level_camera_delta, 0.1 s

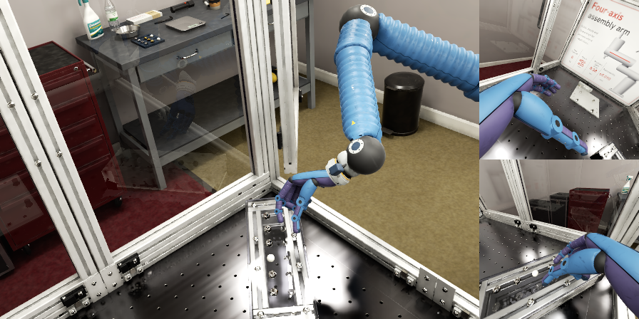R 33 744 781, -48 73 -49, -71 0 70, 20, tips 16 16 144, 15 65 142, 7 36 80, -9 32 71. L 363 570 460, -91 40 9, 7 -6 100, 116, tips 15 27 139, 23 -111 142, 6 -111 142, -11 -111 137. Camera 909, -7 58 82, 99 11 0

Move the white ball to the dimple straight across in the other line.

R495503496500500500498t498500500i500500500m500498500r500500500 L500500500500500500500
